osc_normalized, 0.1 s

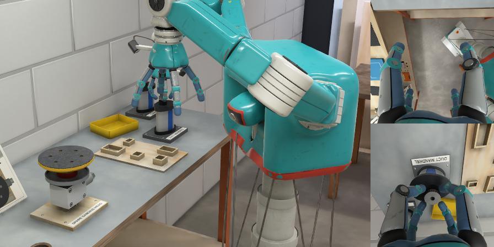R 230 -530 152, 0 1 -100, 100 -9 0, 40, tips 0 -26 123, 27 0 123, 0 27 123, -27 0 123. L 417 276 418, 0 0 -100, 0 -100 0, 126, tips 0 73 123, 73 0 123, 0 -73 123, -73 0 123. Base. Camera 701 1379 801, -26 -90 -36, -96 28 1

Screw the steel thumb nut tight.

[0.000, 0.000, 0.000, 0.000, 0.000, 0.000, 0.40, 0.000, 0.013, 0.000, -0.015, 0.000, 0.001, 0.000, -0.014, 0.002, 0.015, 0.000, 0.004, 0.000, 0.000, 0.000, 0.000, 0.000, 0.000, -1.00, 0.000, 0.000, 0.000, 0.000, 0.000, 0.000, 0.000, 0.000, 0.000, 0.000, 0.000, 0.000, 0.000, 0.000, 0.000]
